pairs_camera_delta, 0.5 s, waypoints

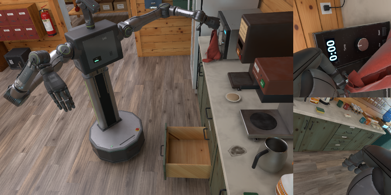R -421 15 1139, 9 77 63, 63 44 -64, 114, tips 18 -13 147, 25 124 148, 5 125 149, -15 125 145, -33 123 122. L 602 -616 1917, 37 -8 93, -88 -35 32, 0, tips 19 -47 149, 22 -64 150, 8 -53 74, -12 -51 67, -26 -50 61. Camera 1947, -10 -77 -63

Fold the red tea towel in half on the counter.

R: position x=+0 y=+0 z=+0 rotation rx=+0.0 ry=+0.1 rz=+0.0 | L: position x=-6 y=-5 z=+63 rotation rx=+0.9 ry=-4.7 rz=-3.4 thumb thumb_x=+0 thumb_y=-16 thumb_z=-6 index index_x=+1 index_y=+18 index_z=-7 middle middle_x=+0 middle_y=+0 middle_z=+0 ring ring_x=+1 ring_y=+0 ring_z=+0 little little_x=+1 little_y=+0 little_z=+0
